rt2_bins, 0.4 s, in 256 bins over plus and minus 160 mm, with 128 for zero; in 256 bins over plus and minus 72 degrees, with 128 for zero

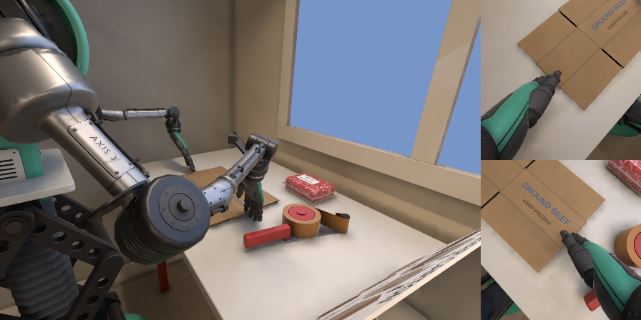R 396 -175 61, -63 21 -74, 77 20 -60, 30, tips 56 104 75, 27 144 97, 5 153 102, -18 145 98, -40 123 86. L 446 303 58, -67 -13 -73, -70 43 56, 29, tips 56 -104 74, 26 -140 101, 4 -154 101, -18 -145 97, -40 -123 85. Base. Camera 39 -647 435, 61 72 -34, 77 -64 1

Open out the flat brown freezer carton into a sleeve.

0 128 133 128 128 128 128 175 128 128 128 128 128 128 128 128 128 128 128 128 128 128 128 128 128 128 128 128 128 179 128 128 128 128 128 128 129 128 128 128 128 128 128 128 128 128 128 128
